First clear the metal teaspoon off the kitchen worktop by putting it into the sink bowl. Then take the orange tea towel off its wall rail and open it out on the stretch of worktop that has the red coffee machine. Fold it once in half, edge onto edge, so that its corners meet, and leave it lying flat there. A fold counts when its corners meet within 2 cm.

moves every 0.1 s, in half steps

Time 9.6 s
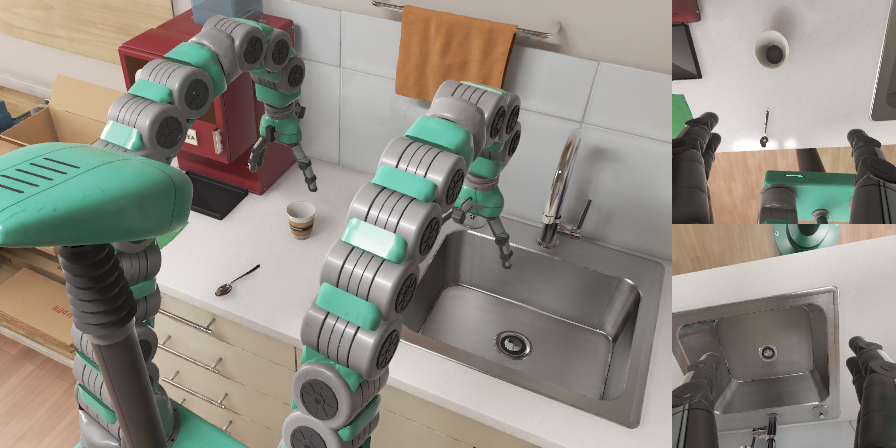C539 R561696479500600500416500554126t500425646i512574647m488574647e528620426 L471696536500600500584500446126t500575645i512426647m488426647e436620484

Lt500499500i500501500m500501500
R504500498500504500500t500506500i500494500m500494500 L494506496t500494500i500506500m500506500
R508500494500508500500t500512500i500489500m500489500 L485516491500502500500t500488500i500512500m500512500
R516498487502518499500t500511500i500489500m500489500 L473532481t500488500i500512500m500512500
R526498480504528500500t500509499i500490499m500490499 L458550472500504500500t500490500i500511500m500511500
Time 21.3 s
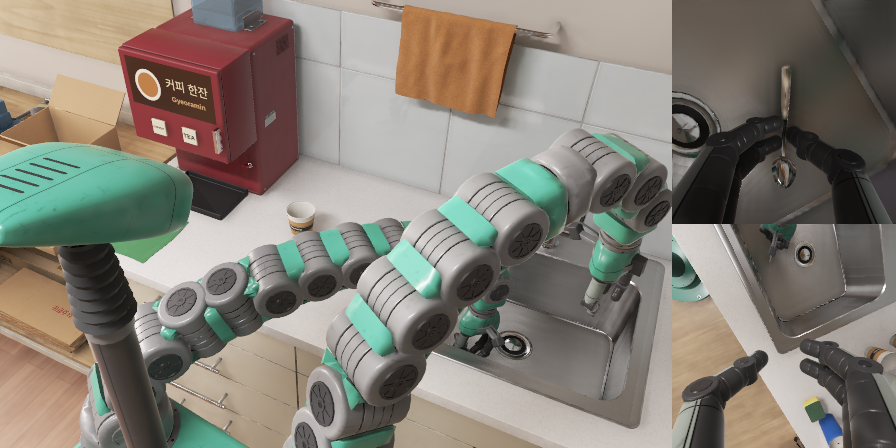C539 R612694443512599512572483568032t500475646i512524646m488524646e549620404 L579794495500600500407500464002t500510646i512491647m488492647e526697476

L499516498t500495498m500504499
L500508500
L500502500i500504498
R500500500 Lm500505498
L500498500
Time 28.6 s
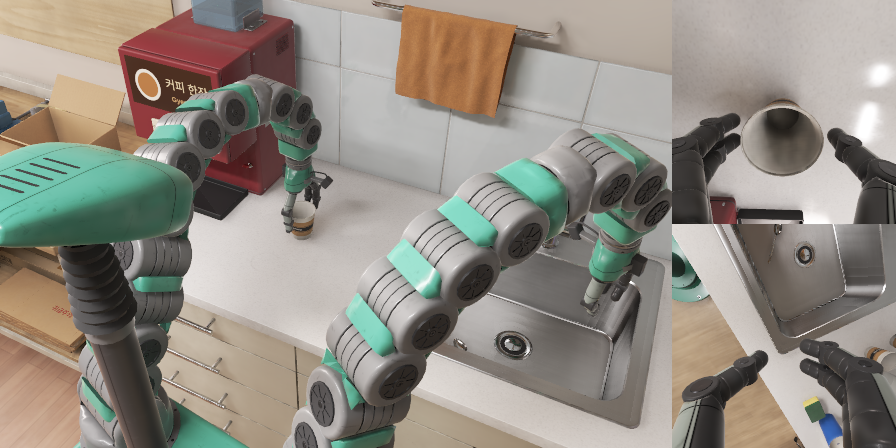C539 R612694443512599512572483568032t500475646i512524646m488524646e549620404 L478743561500600500455500411089t500554645i512448647m488448647e444648513

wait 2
Lt500492500i500504500m500504500
hold
Lt500494500m500504500
Lt500499500i500504500m500505500
Li500504500m500505500
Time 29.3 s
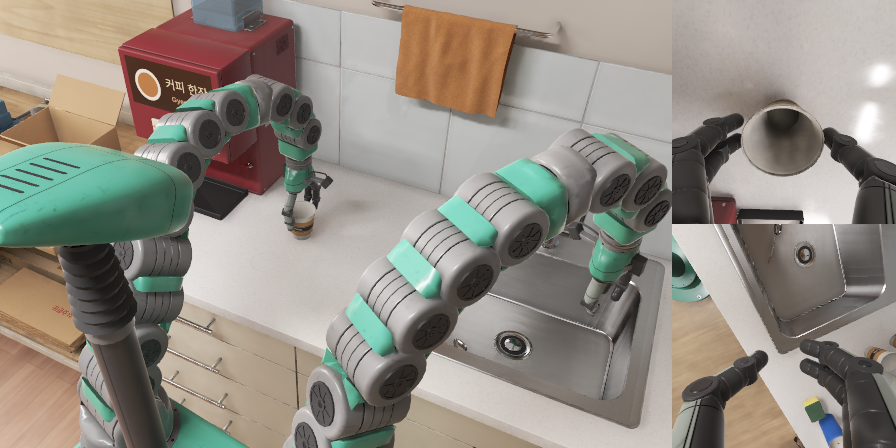C539 R612694443512599512572483568032t500475646i512524646m488524646e549620404 L478743561500600500455500411078t500547646i512452647m488452647e444648513

Lt500499500i500504500m500505500
Lt500498500i500504500m500505500
Lt500497500i500504500m500505500
Lt500497500i500504500m500505500
Lt500497500i500504500m500505500
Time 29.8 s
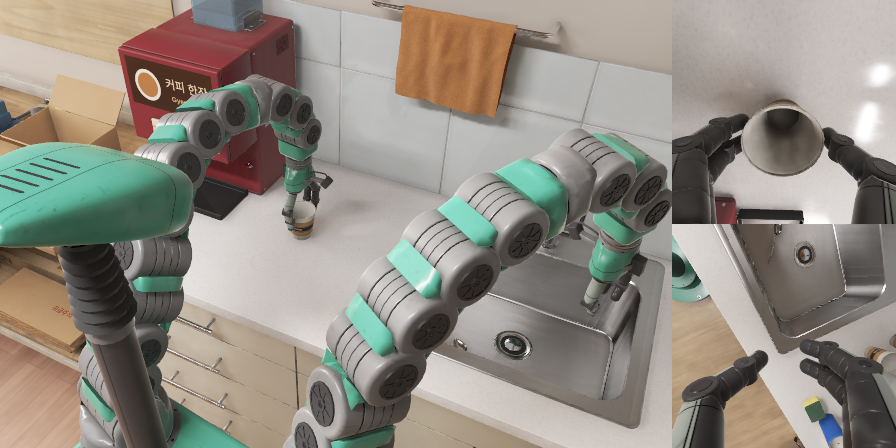C539 R612694443512599512572483568032t500475646i512524646m488524646e549620404 L478743561500600500455500411069t500545646i512458647m488459647e444648513

Lt500496500i500505500m500505500
Lt500495500i500505500m500505500
Lt500495500i500505500m500505500
Lt500499500i500505500m500505500
Lt500501500i500501500m500500499
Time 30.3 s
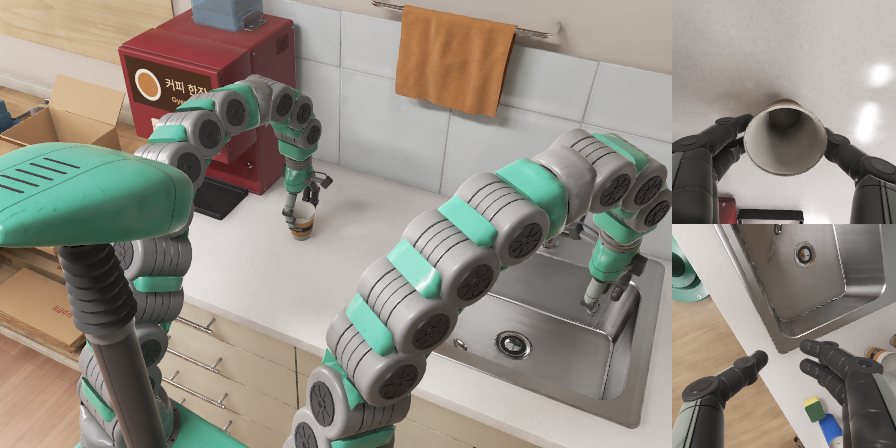C539 R612694443512599512572483568032t500475646i512524646m488524646e549620404 L478743561500600500455500411060t500541646i512464647m488465647e444648513

Lt500496499i500502499m500502499
Lt500491499i500504499m500504499
Lm500505500
Li500505500m500506500
Li500506499
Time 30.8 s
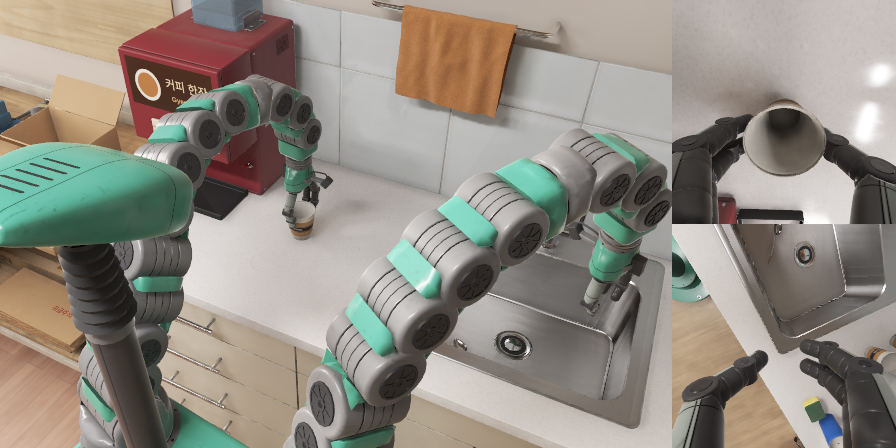C539 R612694443512599512572483568032t500475646i512524646m488524646e549620404 L478743561500600500455500411058t500539645i512463647m488464647e444648513

hold
Lm500506499
hold
L500496500
L500488500
L491480504
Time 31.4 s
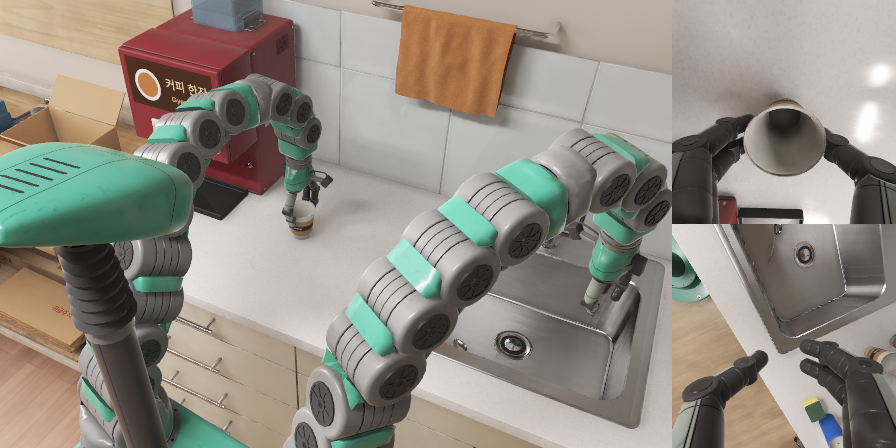C539 R612694443512599512572483568032t500475646i512524646m488524646e549620404 L478742561500600500455500411058t500539645i512464647m488465647e444647513

L474472511
L462478518
L457496522
L465514519500498500500
L481522510
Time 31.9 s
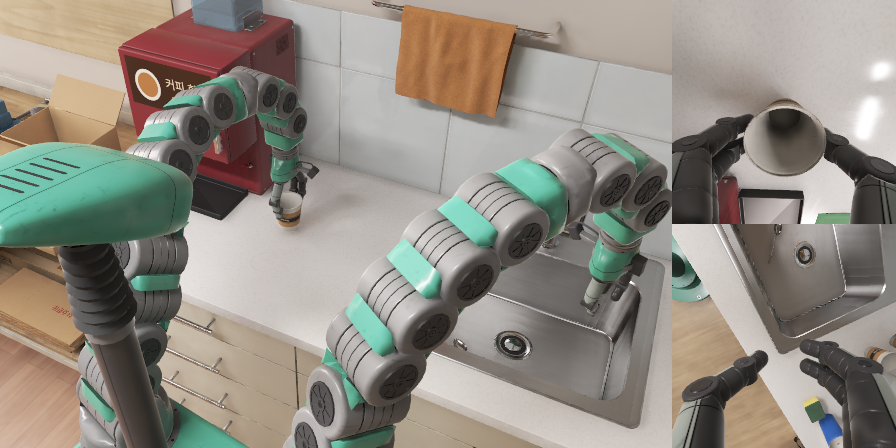C539 R612694443512599512572483568032t500475646i512524646m488524646e549620404 L469739565500600500455500411058t500539645i512464647m488465647e438646515

L493520503
L498516501
L500510500
hold
hold
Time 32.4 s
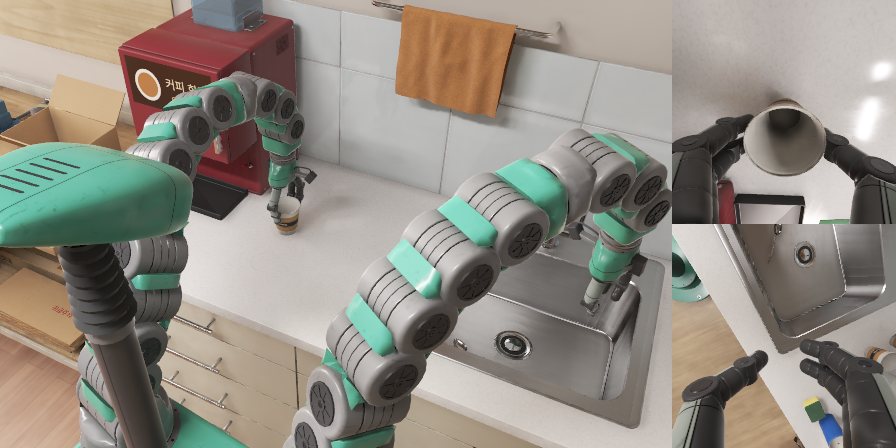C539 R612694443512599512572483568032t500475646i512524646m488524646e549620404 L468743565500600500456500410059t500540645i512464647m488464647e438648516

hold
Lt500497500i500502500m500503500
Lt500501500i500501500m500501500
Li500499500m500499500
Lt500501500i500498500m500498500
Lt500502500i500497500m500497500
Lt500503500i500497500m500497500
Lt500508500i500491500m500490500
Lt500510500i500488500m500487500
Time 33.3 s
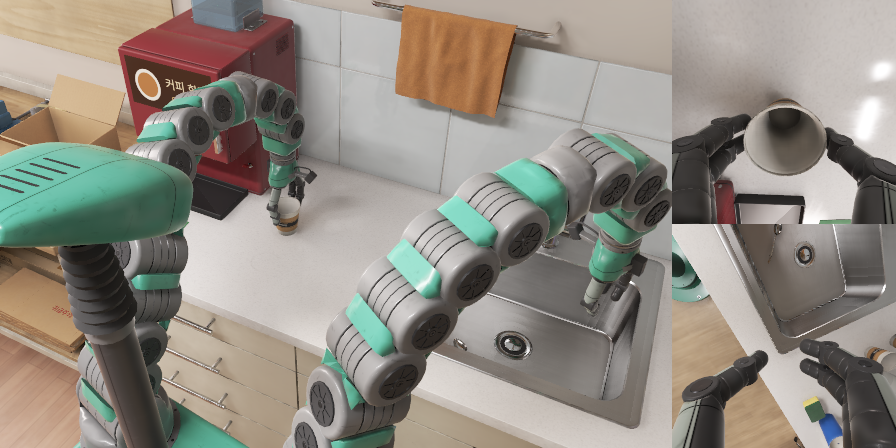C539 R612694443512599512572483568032t500475646i512524646m488524646e549620404 L468743565500600500456500410068t500545645i512459647m488460647e438648516

hold
Lt500504500
hold
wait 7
L500494500
L500484500
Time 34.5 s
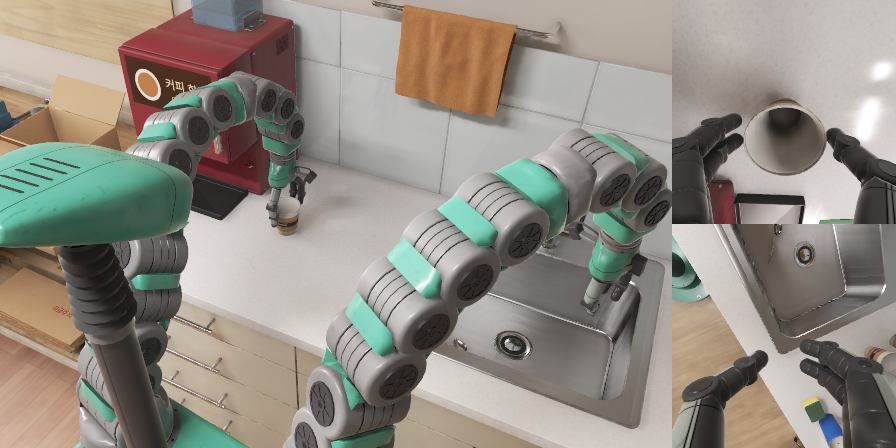C539 R612694443512599512572483568032t500475646i512524646m488524646e549620404 L468743565500600500456500410086t500552645i512450647m488449647e438648516

L500468500
L500450500
L500446500
L500458500
L502478499
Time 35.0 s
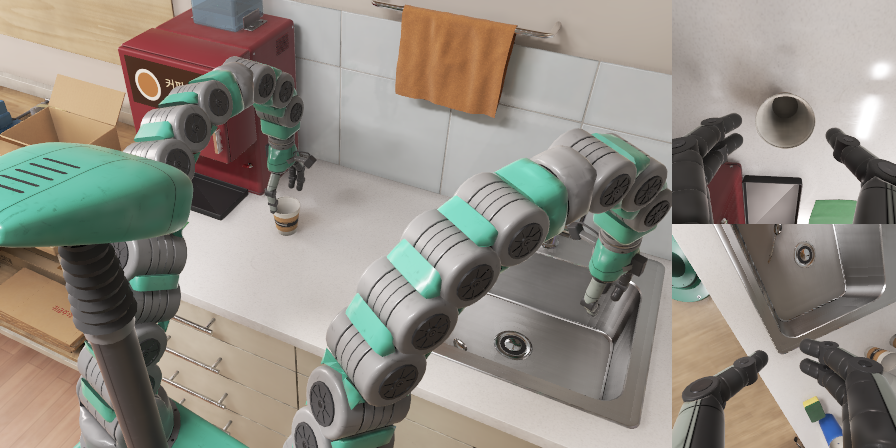C539 R612694443512599512572483568032t500475646i512524646m488524646e549620404 L468732565500600500456501410086t500552646i512449647m488449647e437643513

hold
L500500500
hold
hold
L502482499t500491500i500505500m500505500
L506464498t500486500i500511500m500511500
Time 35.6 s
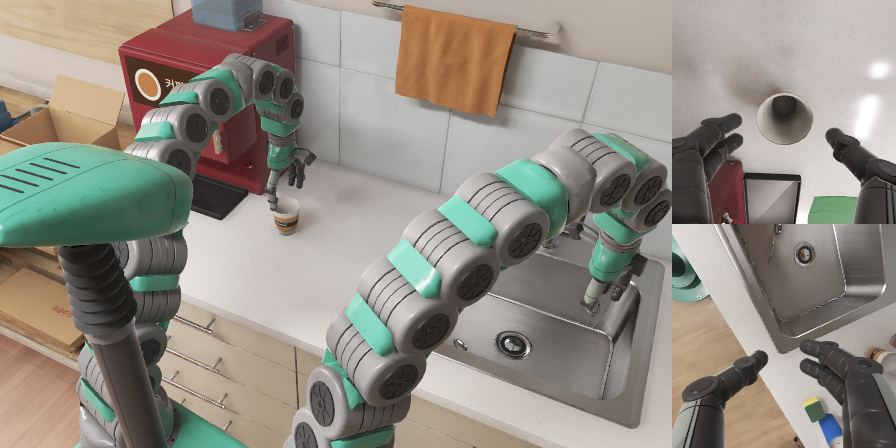C539 R612694443512599512572483568032t500475646i512524646m488524646e549620404 L468729565500600500456500410084t500551646i512450647m488450647e438642513

L521454493505502496500t500487500i500512500m500512500
R498500501501500497500 L537454489511504491500t500493500i500512500m500512500
R492500512505500496500 L536464487520506485500i500512500m500512500
R482500529509498492500 L528476488526508480500t500493500i500512500m500512500
R470502552517496484500 L522480486527508478500t500488500i500512500m500512500
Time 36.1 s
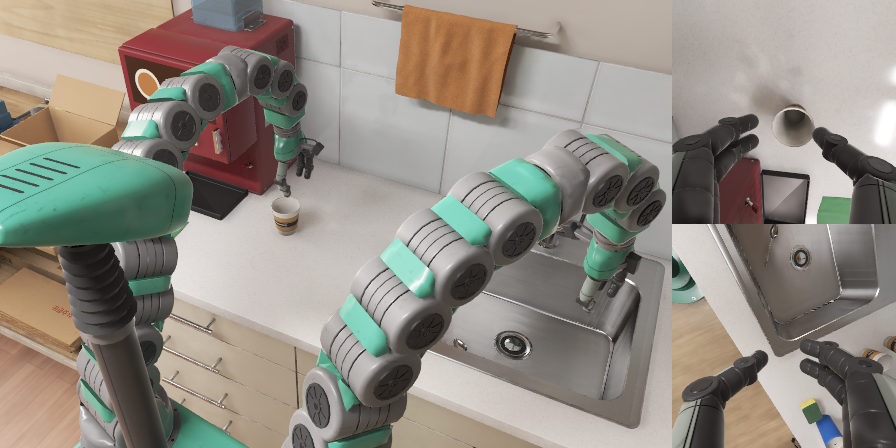C539 R610694446515598515571478567032t500475646i512524646m488524646e545619403 L476719563509599513453516413052t500537646i512468647m488468647e434635503

R455504569524496479500 L523480488528510475500t500488500i500505500m500505500
R450504582527494478500 L526480489530510474500t500495500i500504500m500505500
R449504585529494477500 L527482486528510475500t500498500
R448506583529494477500 L529480486528508475500t500496499i500506499m500506499
R446506584529492477500 L531478487528508475500t500497499i500501499m500501499
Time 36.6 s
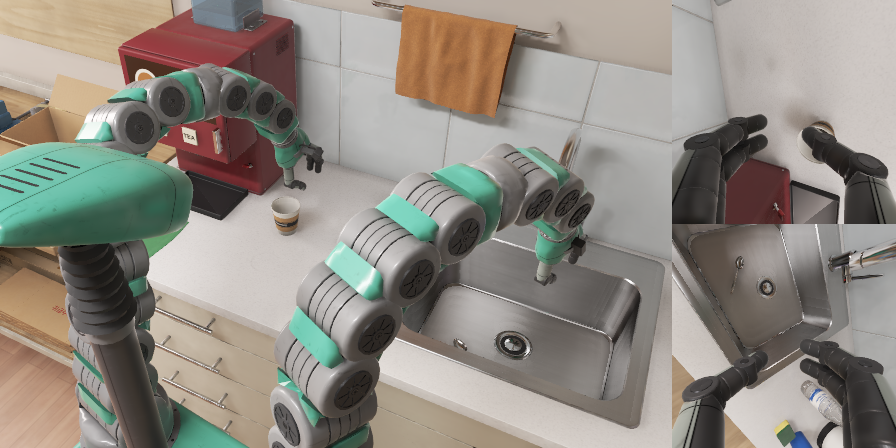C539 R598695467532587537561451562032t500475646i512524647m488524647e528619403 L484714560531588536453547426033t500526646i512476647m488476647e423630490

R447504585530492474500 L535478485530510474500t500499500i500501500m500499500
R448508587530494474500 L535478485530510474500i500498500m500498500
R449506585531494476500 L536480487528510475500
R450504586531492476500 L535480490528510475500
R449508585528492475500 L534480492528510475500
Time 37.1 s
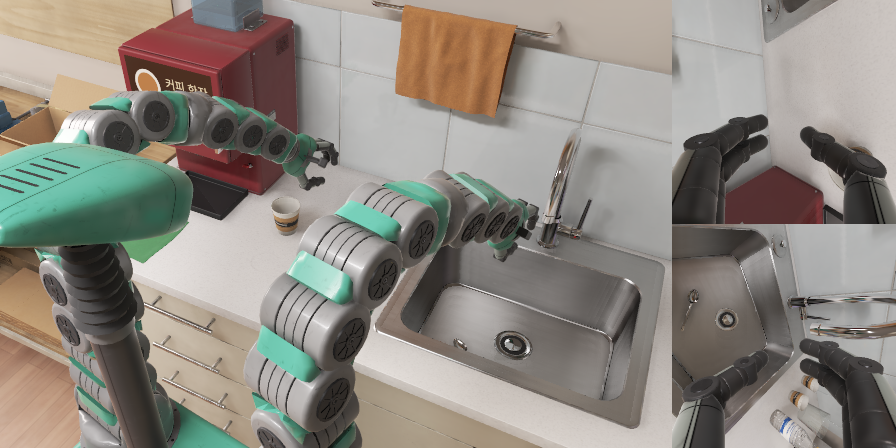C539 R585696490546565560543424549032t500475646i512524647m488524647e515624405 L494708558551567554460574446032t500525646i512476646m488476646e420631480

R450508586528494475500 L533482495530510474500
R453508585529494477500 L533486497528512475500
R459504587531492476500 L532486499530512474500
R468504583530492474500e507540552 L532486504531510476500
R472502583530492474500e513544557 L533488506529510477500
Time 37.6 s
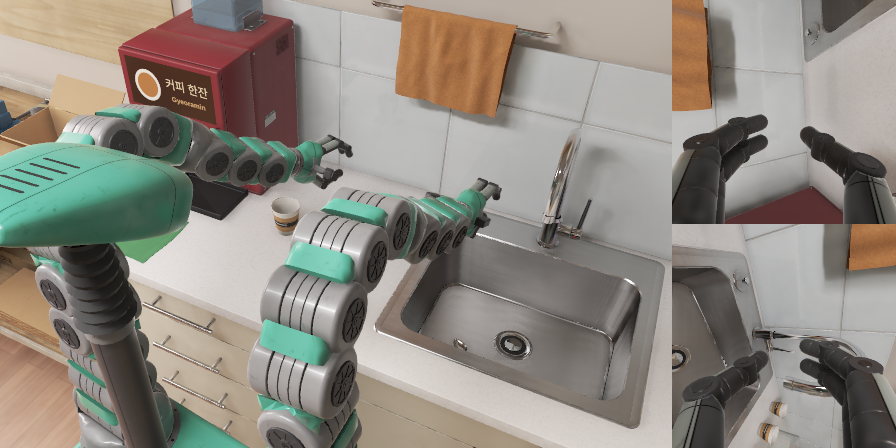C539 R575697510553540575525409532032t500475646i512524647m488524647e510633417 L502703557565542563473591468033t500525646i512476646m488476646e422636478

R480500582531494476500e523548564 L537486510528508475500e538534519
R487500582532494478500e533552568 L539486516530504472500
R494498578533492480500e540556570 L544482523530500474500
R500500578533492481500e546562574 L549480534530496472500
R507496577535492481500 L551482544530494472500
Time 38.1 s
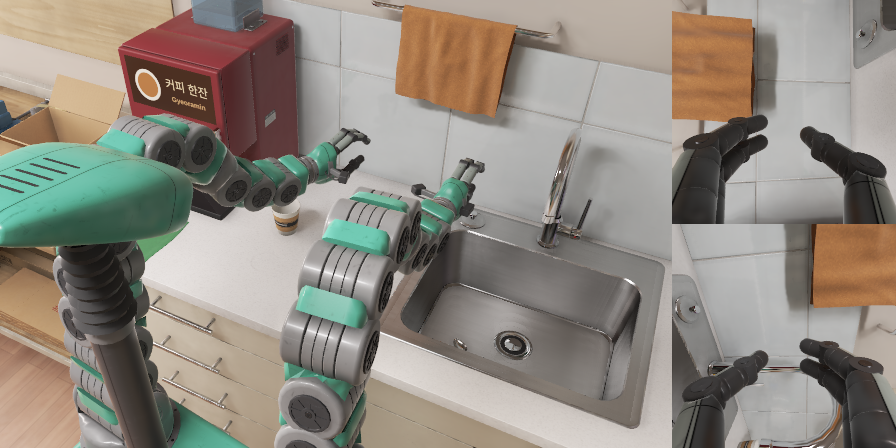C539 R571695532553509584505400507032t500475646i512524647m488524647e518645434 L512697562573510568492600494033t500525646i512476646m488476646e437645482

R513496577535492481500 L550482551529492470500
R519490575534492479500 L548484556529492470500
R524490577534492479500 L546488563530492472500
R528490575535492481500 L545492566530492472500
R529492573535492481500 L544488568529492470500
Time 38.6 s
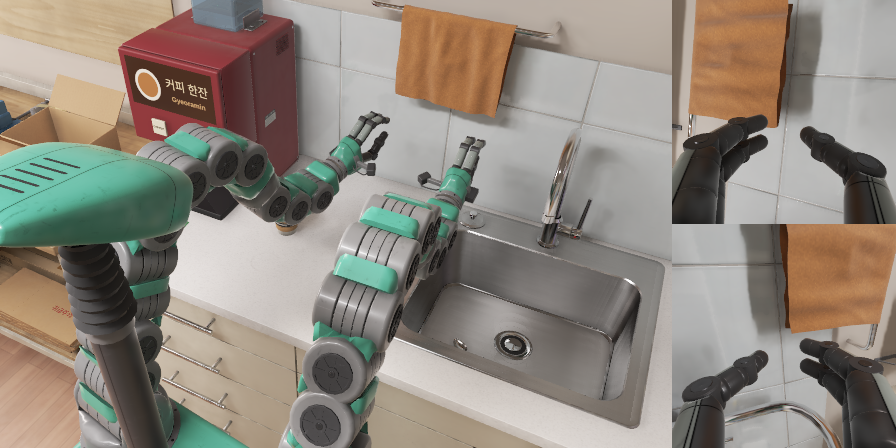C539 R576691554545472585488404474032t500475646i512524647m488524647e529664455 L526691578566473570517596521033t500525646i512476646m488476646e456662498

R528492575533492481500 L544490568527490471500
R525492570532492482500 L542494563526492474500
R520494552526494485500 L532498550522494480500
R514496533519496488500 L519496533515494485500
R508502518 L510500518508496492500
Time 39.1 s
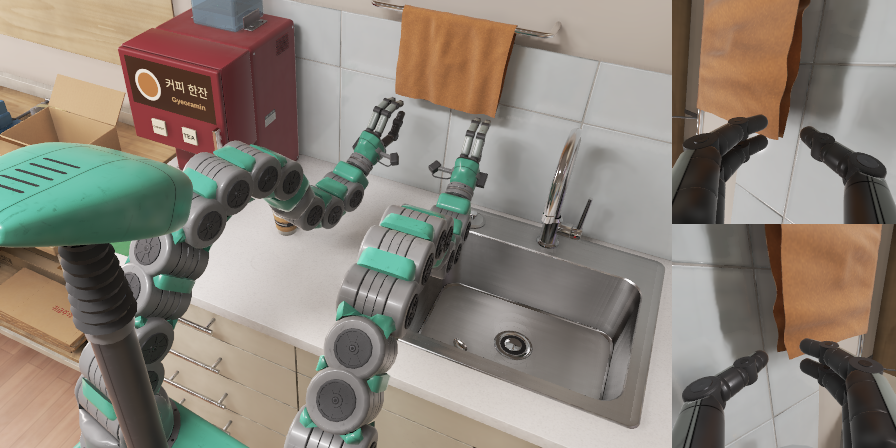C539 R581688569535447577478415452032t500475646i512524647m488524647e538683472 L535689592554447566533585541033t500525646i512476646m488476646e469680512

hold
hold
hold
hold
hold
R503494503 L502494504
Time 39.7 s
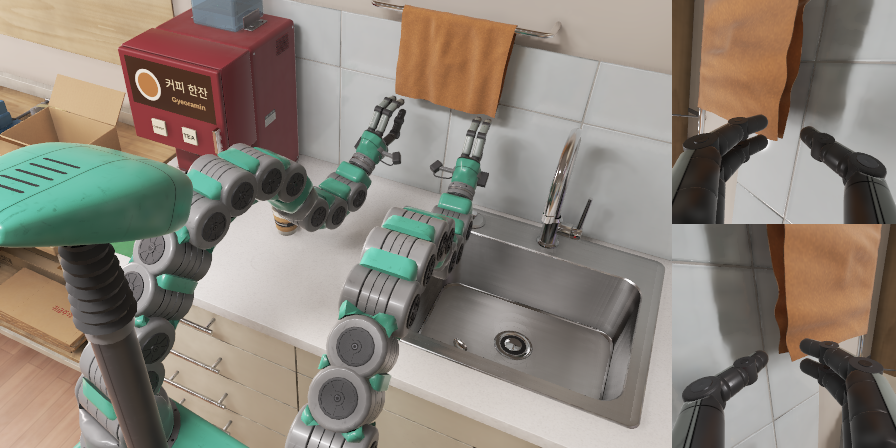C539 R582688570534446577478416450032t500475646i512524647m488524647e539684473 L536688593553446566534584542033t500525646i512476646m488476646e470681513

R507486506 L502486506
R510474509 L504476509
R513468510 L507468512
R511470511 L507468512
R509472511 L505470513
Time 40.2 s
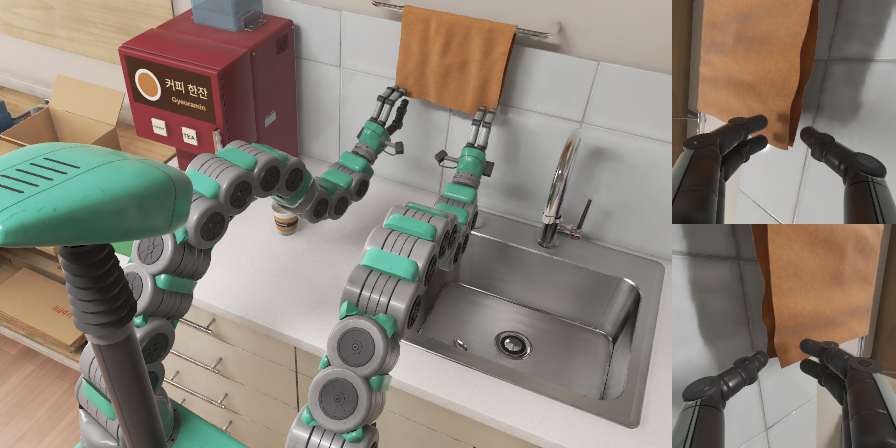C539 R584682572534446577478416450032t500475646i512524647m488524647e540681473 L537682596553446566534584542033t500525646i512476646m488476646e470678513

R507474512 L505474513
R504476509 L504476509
R497482497 L498482496
R490486482 L490486482
R485492469 L485490469
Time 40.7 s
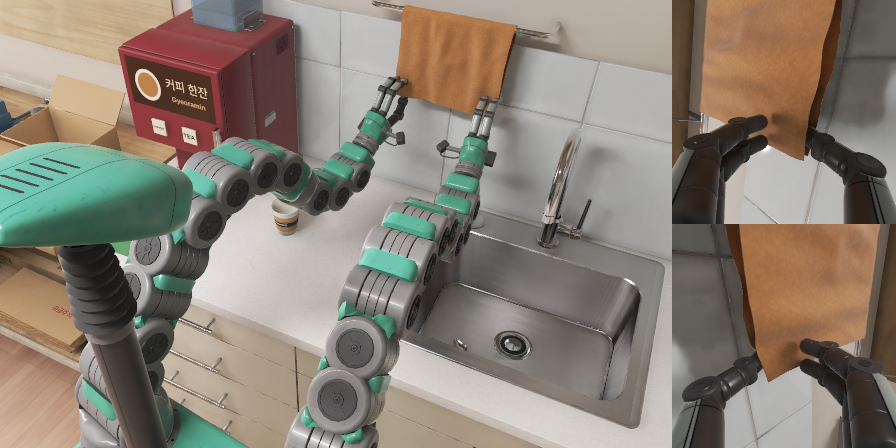C539 R584676572534446577478416450032t500475646i512524647m488524647e539678472 L537677596553446566534584542033t500525646i512476646m488476646e469675512

R482496462 L482492462
R485500469 L484498468
R489500479 L489502479
L495500489
R498498496 L498498496
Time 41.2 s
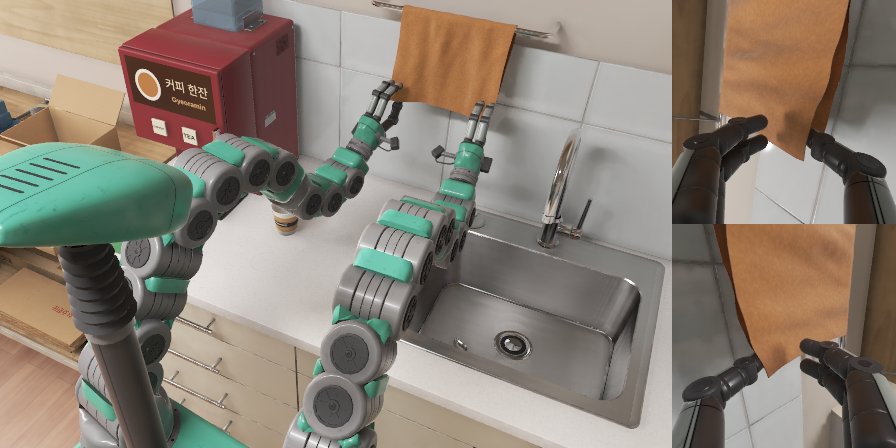C539 R581676565534446577478416451032t500475646i512524647m488524647e537674467 L534676589553446566534584542033t500525646i512476646m488476646e467671507

hold
hold
hold
hold
hold
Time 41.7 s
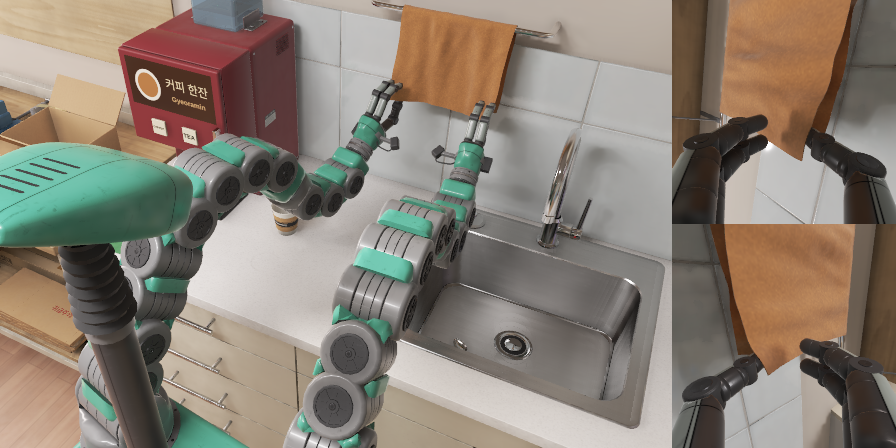C539 R581676565534446577478416450032t500475646i512524647m488524647e537674467 L533676589553446566534584542033t500525646i512476646m488476646e467671507

hold
hold
hold
hold
hold
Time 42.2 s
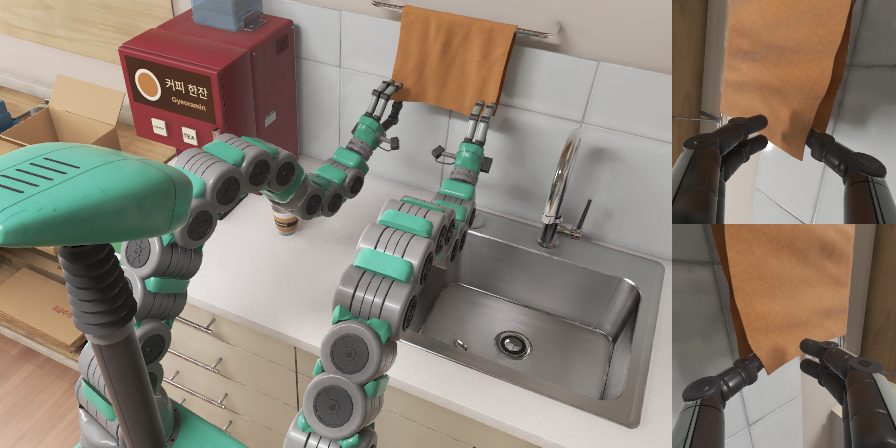C539 R581676565534446577478416450032t500475646i512524647m488524647e537674467 L533676589553446566534584542033t500525646i512476646m488476646e467671507

hold
hold
hold
hold
hold
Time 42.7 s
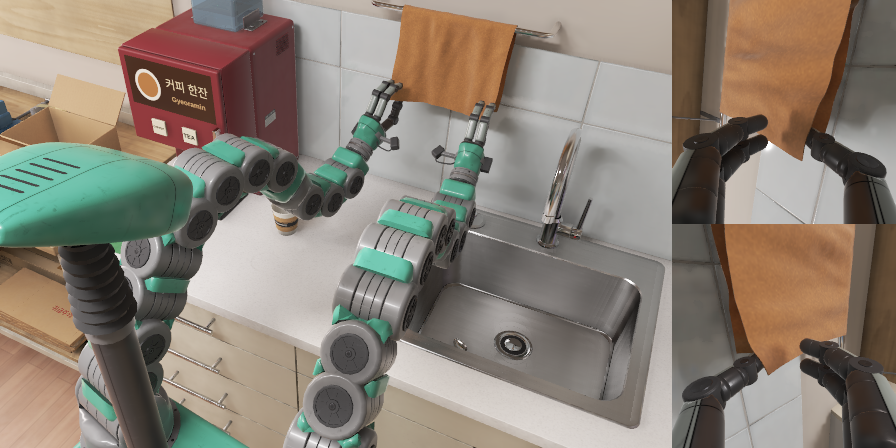C539 R581676565534446577478416450032t500475646i512524647m488524647e537674467 L533676589553446566534584542033t500525646i512476646m488476646e467671507

hold
hold
hold
hold
hold
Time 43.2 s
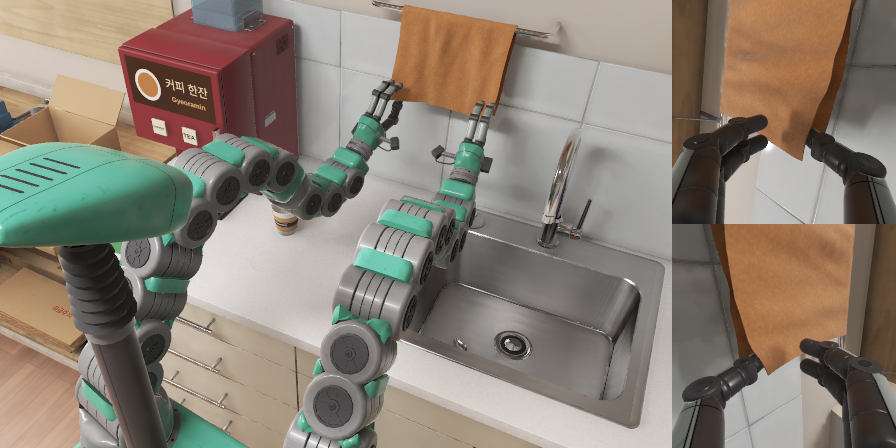C539 R581676565534446577478416450032t500475646i512524647m488524647e537674467 L533676589553446566534584542033t500525646i512476646m488476646e467671507

hold
hold
hold
hold
hold
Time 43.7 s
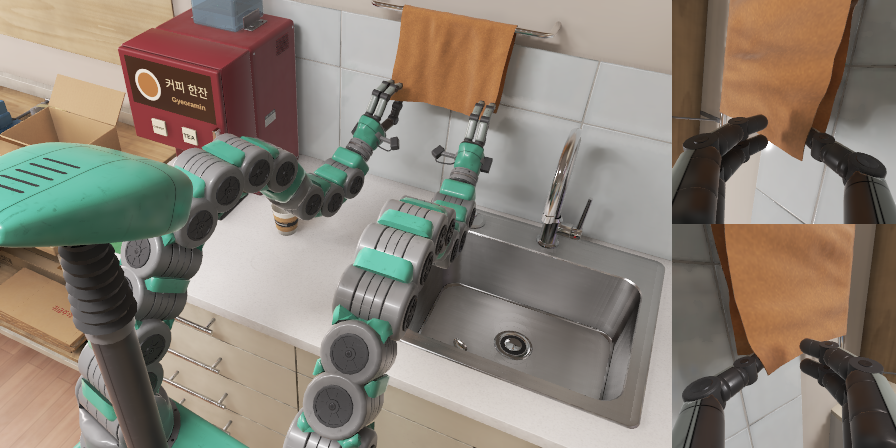C539 R581676565534446577478416450032t500475646i512524647m488524647e537674467 L533676589553446566534584542033t500525646i512476646m488476646e467671507

hold
hold
hold
hold
hold
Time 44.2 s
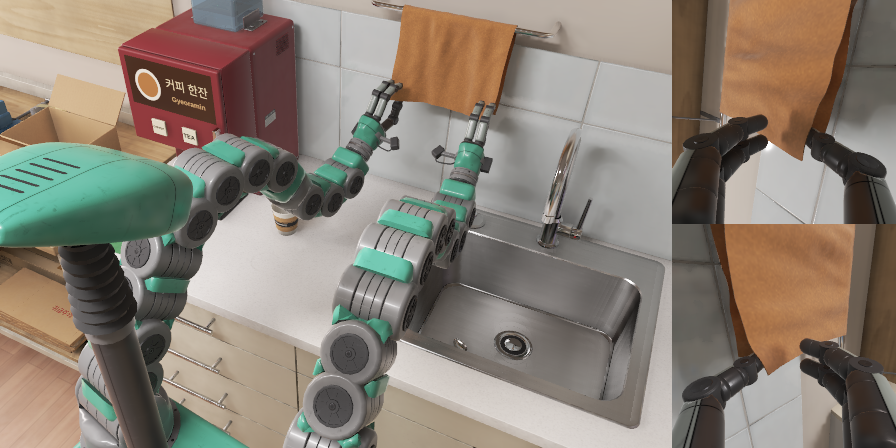C539 R581676565534446577478416450032t500475646i512524647m488524647e537674467 L533676589553446566534584542033t500525646i512476646m488476646e467671507

hold
Rt500504500i500497500m500497500 Lt500496500i500502500m500503500
Rt500505500i500495500m500495500 Lt500495500i500504500m500504500
Rt500505500 Lt500495500
Rt500505500i500495500m500495500 Lt500495500i500504500m500504500
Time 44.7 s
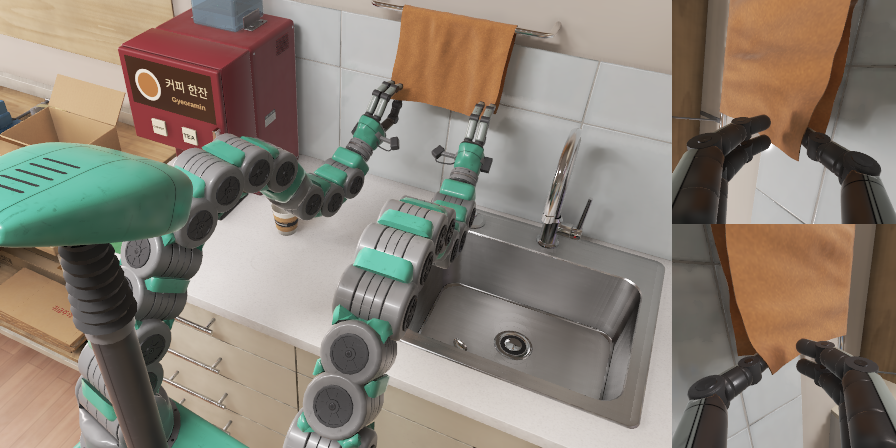C539 R581676565534446577478416450023t500480646i512520647m488520647e537674467 L533676589553446566534584542024t500520646i512479646m488479646e467671507

Rt500505500i500495500m500495500 Lt500495500i500504500m500504500
Rt500505500i500495500m500495500 Lt500495500i500504500m500504500
Rt500505500i500495500m500495500 Lt500495500i500504500m500504500
Rt500505500i500495500m500495500 Lt500495500i500504500m500504500
Rt500505500i500495500m500495500 Lt500495500i500504500m500504500
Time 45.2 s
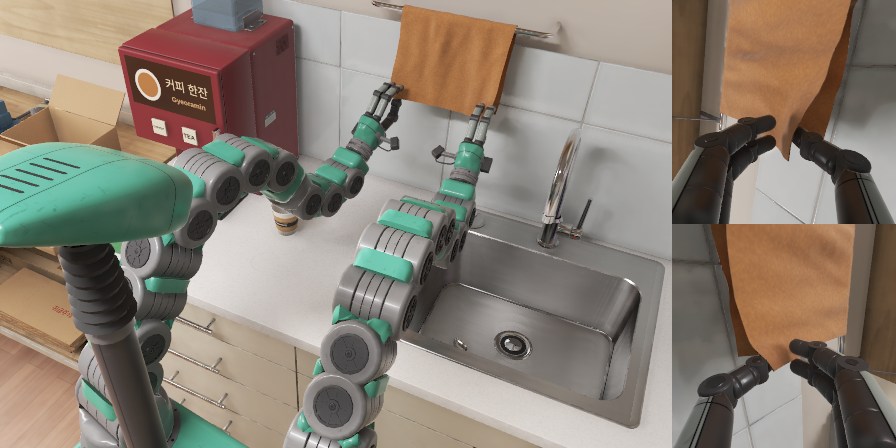C539 R581676565534446577478416450008t500488646i512513647m488513647e537674467 L533676589553446566534584542011t500513646i512485646m488485646e467671507

Rt500505500i500495500m500495500 Lt500495500i500504500m500504500
Rt500505500i500495500m500495500 Lt500495500i500504500m500504500
Rt500505500i500495500m500495500 Lt500495500i500504500m500504500
Rt500505500i500495500m500495500 Lt500495500i500504500m500504500
Rt500505500i500495500m500495500 Lt500495500i500504500m500504500
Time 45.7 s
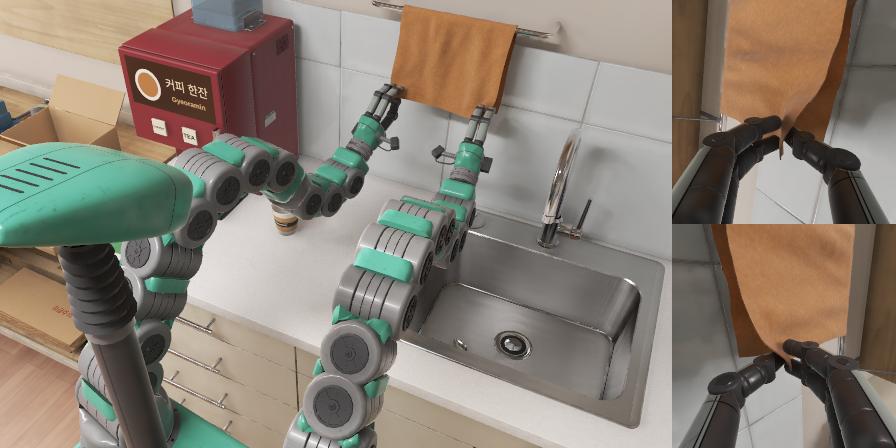C539 R581676565534446577478416450000t500494646i512507647m488507647e537674467 L533676589553446566534584542000t500505646i512490646m488491646e467671507

Rt500505500i500494500m500494500 Lt500495500i500504500m500504500
Rt500503499i500498499m500497499 Li500504500m500504500
Rt500513493i500490495m500489495 Li500505500m500505500
Rt500522488i500483492m500482491 Li500506500m500506500
Rt500527484i500479489m500478488 Li500507499m500507499
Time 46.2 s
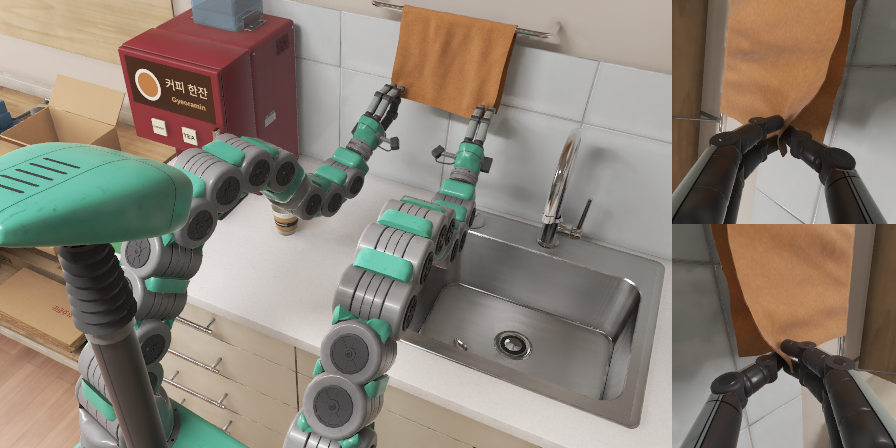C539 R581676565534446577478416450000t500496646i512504647m488505647e537674467 L533676589553446566534584542000t500505647i512493648m488493648e467671507

Rt500525485m500479489 Li500508499m500507499
Lt500490495i500507496m500507496
Lt500481490i500514493m500514493
Rm500489494 Lt500473484i500520489m500520489
Lt500473484i500521489m500520489
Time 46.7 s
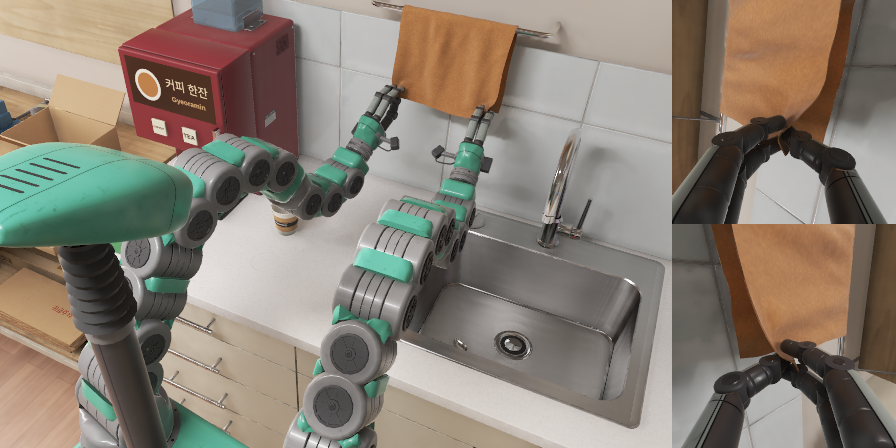C539 R581676565534446577477416451000t500500645i512504647m488496643e537674467 L533676589553446566534584542000t500504647i512494647m488496647e467671507

hold
Lt500475484
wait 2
R493494488494500502500 L495494489497502503500
R487484475489500505500 L487484475491502508500
R478472459482500510500 L478470457484502513500
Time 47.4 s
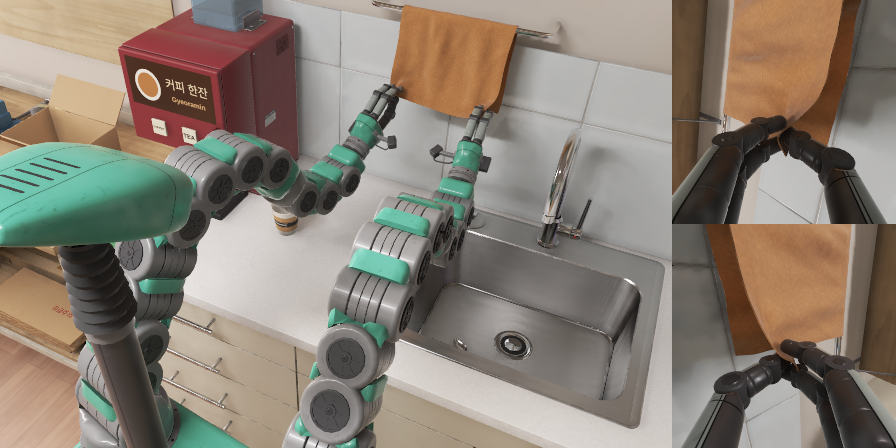C539 R579674562536450579479413455000t500500644i512504647m488496643e535669463 L532673585555450567531587538000t500503646i512494647m488496647e464667504

R474466448475500513500 L474468448479502518500
R470458439472500512500 L469458442477502518500
R471456436471500512500 L468458440474502522500
R472452438469500515500t500520487 L468454440473504522500
R472454444466500517500 L473452446473504524500
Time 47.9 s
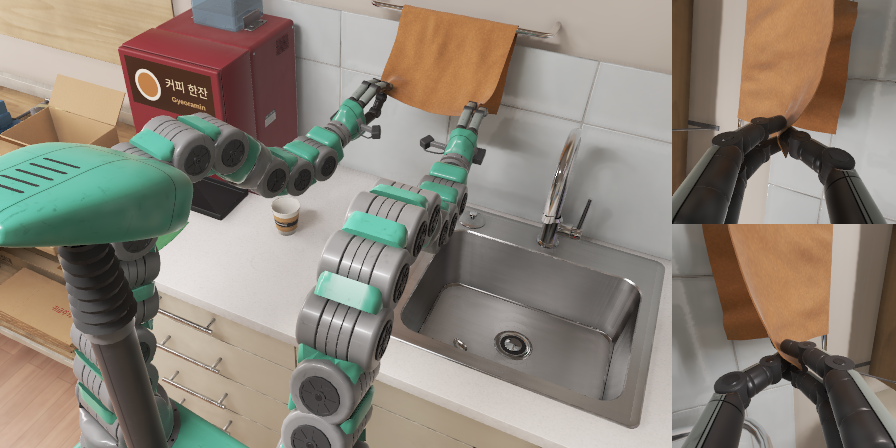C539 R572663546540476588490403478000t500500644i512504647m488496643e524646440 L524664570563476574516597518000t500503646i512495647m488496647e448644483

R475456452464500517500 L475454452472502525500
R478454453463500516500 L476454454470502526500
R477454451463500516500 L473452453468502527500
R477452451464500517500 L472450453470502528500
R477452451464500517500 L473456453470502528500
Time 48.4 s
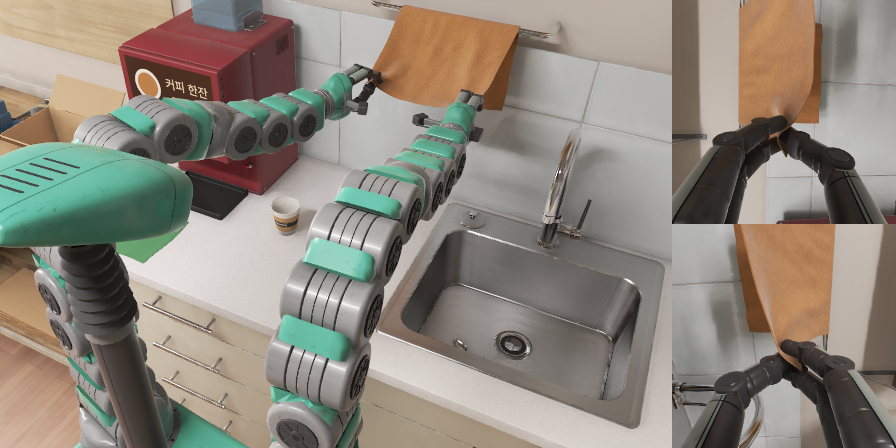C539 R566652533541510591504400509000t500501644i512504647m488496643e514626417 L517653558566510574493599493000t500502646i512495647m488496647e433626463

R474456450464500517500 L473456453470502528500
R472460449464500517500 L468460450470500526500
R468460444464500517500 L464460446468500522500
R461462438466498517500 L459466439465498519500
R453468431468498518500 L454466433463494516500t500477486
